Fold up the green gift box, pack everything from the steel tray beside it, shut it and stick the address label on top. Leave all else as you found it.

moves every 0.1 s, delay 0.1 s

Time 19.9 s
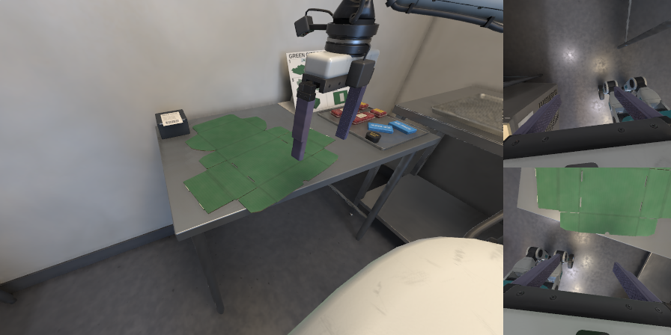C539 R537559338498600502583500556128e603506304 L394568230499600501583500556128e393505155 E465539

hold
R500497500 L500497500
R500491500e500491500 L500491500e500491500
R500482500e500482500 L500483500e500482500
R500477500e500478500 L500477500e500478500
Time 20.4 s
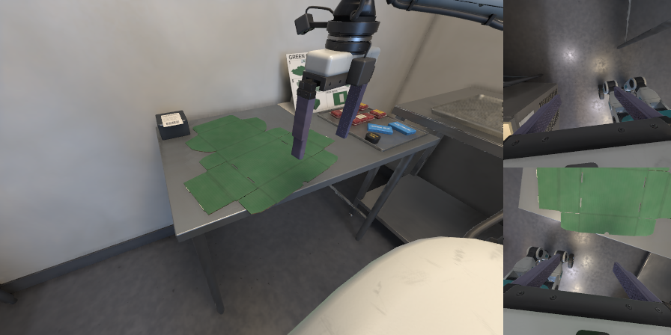C539 R537559338498600502583500556128e603505304 L394567230499600501583500556128e393505155 E465539

R500476500e499478499 L500475500e501478500
R500479500e500479499 L500478500e501480500
R500481500e500481500 L500481500e500481500
R500483500e501482501 L500483500e499482500
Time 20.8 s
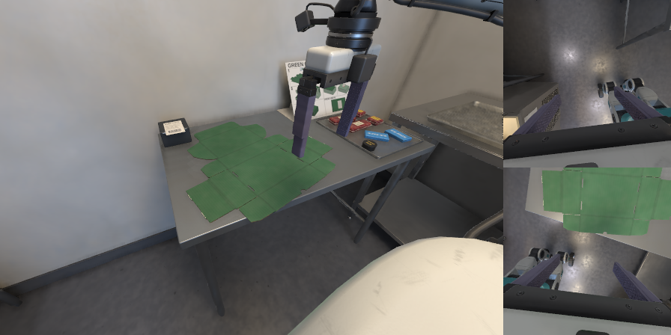C539 R537558338498600502583500556128e602506304 L394566230499600501583500556128e394505155 E465539

R500489500e502486501 L500489500e498485500
hold
hold
hold
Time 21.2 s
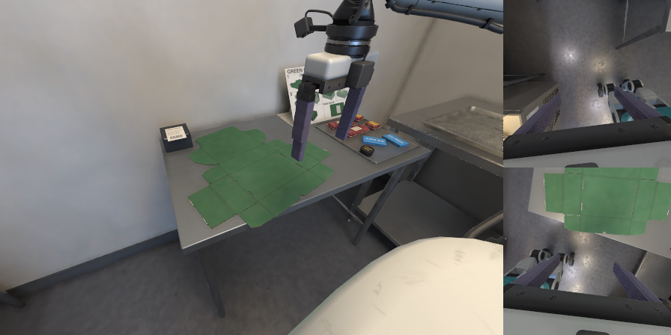C539 R537560338498600502583500556128e603506304 L394568230499600501583500556128e393505155 E465539

hold
hold
B500500499
B500500494
B500500486
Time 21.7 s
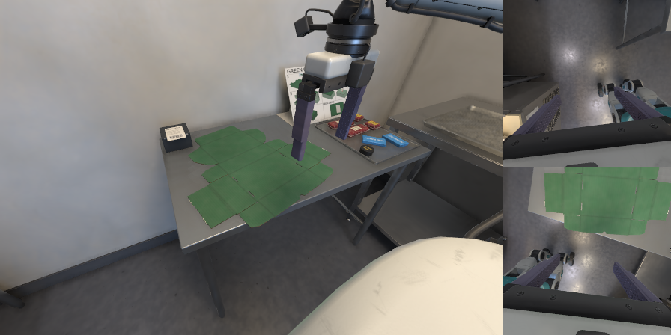C539 R537559338498600502583500556128e603506304 L394568230499600501583500556128e393505155 E465539

B500500479
R501500500 B500500472
L500500501 B500500465
B500500458
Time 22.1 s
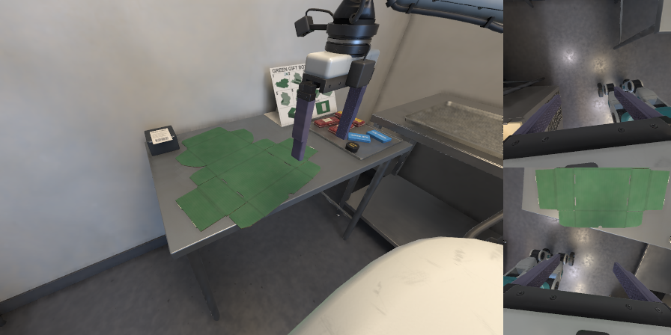C539 R537559338498600502583500556128e603506304 L394568230499600501583500556128e393505155 E465539

R501500500 B500500451
B500500445
B500500440
B500500436
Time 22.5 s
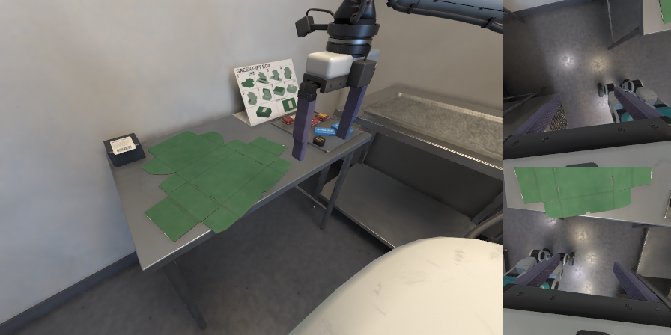C539 R537559338498600502583500556128e603506304 L394568230499600501583500556128e393505155 E465539

B500500432
L501500501 B500500428
R501500500 B500500424
L500500500 B500500421
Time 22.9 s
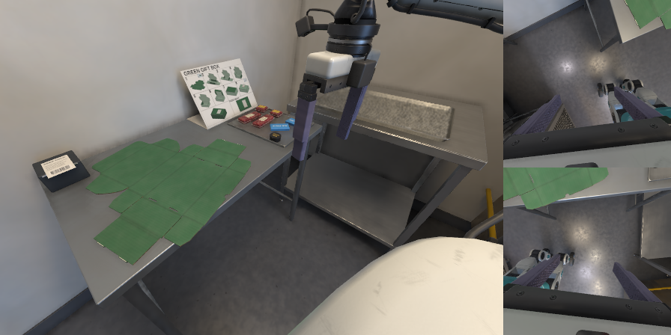C539 R537559338498600502583501556128e600506307 L394568231499600501583500556128e395504152 E465539

B500500419
L500500500 B500500419
B500500418
B500500418
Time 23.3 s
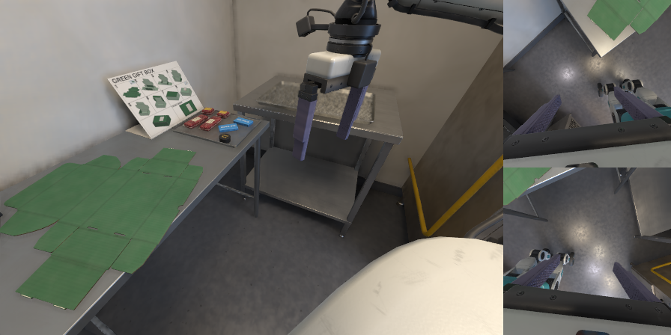C539 R537559338498600502583501556128e603506304 L394568231499600501583500556128e393504155 E465539

B500500419
B500500421
B500500423
B500500426
